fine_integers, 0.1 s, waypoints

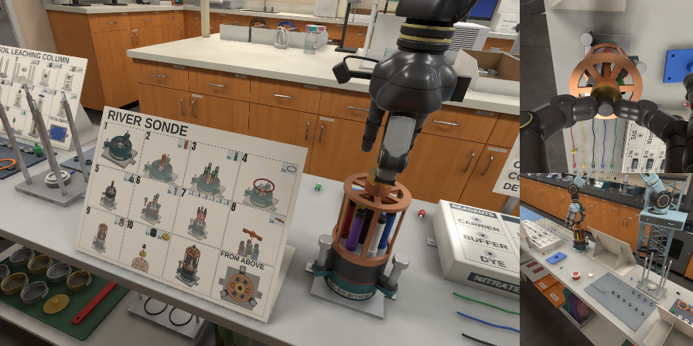R 425 -574 254, 0 0 -100, 97 -26 0, 15, tips 0 -21 157, 30 98 175, 0 17 160, -30 95 176. Base. Camera 3 -413 480, 86 6 -51, 11 -99 6
42511,-57358,25435,24951,19089,-46,1457,0,-2088,15744,3034,9829,17524,0,1699,15961,-3034,9490,17596,0,0,0

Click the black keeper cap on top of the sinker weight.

42505,-57355,25438,25069,18969,-96,107,0,-1988,15744,3034,9796,17540,0,1500,15861,-3034,9486,17595,37,-12,0
